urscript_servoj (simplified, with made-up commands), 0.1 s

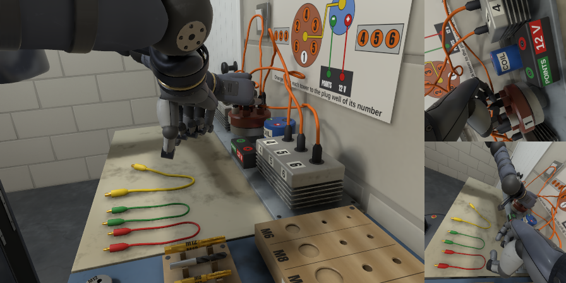R joints 36 80 -47 111 114 -63 -49, 390 -308 145, -17 6 -98, 34 94 0, 12, tips 18 28 107, 17 66 108, 7 43 74, -10 40 66, -22 39 60. L joints 63 -1 -94 77 -6 -96 27, 609 -14 131, 49 77 -41, -84 54 -1, 4, tips 17 -33 108, 18 -58 109, 6 -45 62, -10 -43 56, -22 -42 51. Torso joints 786. Base. Camera 372 -721 321, 18 91 -37, 98 -21 -6
right: servoj([0.6282, 1.4035, -0.8274, 1.9308, 1.9811, -1.1055, -0.8623])
right: rq_move(224)
right: set_thumb([0.018, 0.028, 0.107])
right: set_index([0.017, 0.066, 0.108])
right: set_middle([0.007, 0.043, 0.074])
right: set_ring([-0.010, 0.040, 0.066])
right: set_little([-0.022, 0.039, 0.060])
left: servoj([1.1041, -0.0243, -1.6357, 1.3388, -0.1020, -1.6675, 0.4656])
left: rq_move(245)
left: set_thumb([0.017, -0.033, 0.108])
left: set_index([0.018, -0.058, 0.109])
left: set_middle([0.006, -0.045, 0.062])
left: set_ring([-0.010, -0.043, 0.056])
left: set_little([-0.022, -0.042, 0.051])
set_torso([0.786])
set_base([0.000, 0.000, 0.0000])

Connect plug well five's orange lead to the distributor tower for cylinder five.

right: servoj([0.6303, 1.4032, -0.8267, 1.9326, 1.9800, -1.1072, -0.8585])
right: set_ring([-0.010, 0.041, 0.066])
right: set_little([-0.021, 0.039, 0.060])
left: servoj([1.1052, -0.0155, -1.6329, 1.3544, -0.0925, -1.6761, 0.4585])
left: rq_move(255)
left: set_thumb([0.019, -0.046, 0.099])
left: set_index([0.021, -0.047, 0.100])
left: set_middle([0.006, -0.044, 0.067])
left: set_ring([-0.010, -0.041, 0.060])
left: set_little([-0.021, -0.040, 0.053])
set_base([0.000, 0.000, 0.0001])
